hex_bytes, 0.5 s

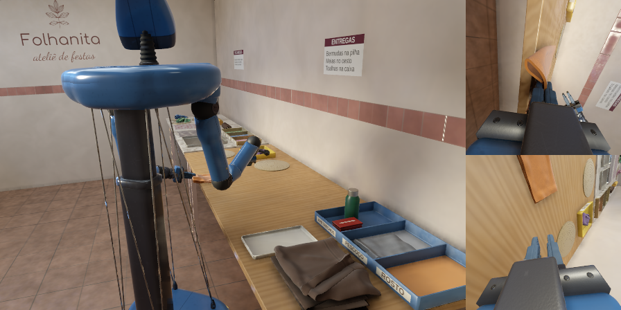R 73 581 1854, -9 70 71, -9 -72 69, 18. L -270 685 1941, 92 25 31, 24 -97 8, 6. Base. Camera 720, -1 28 96, 100 4 0

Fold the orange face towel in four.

800800800800800800CEC8228FD7119C17D8818EE7800800800
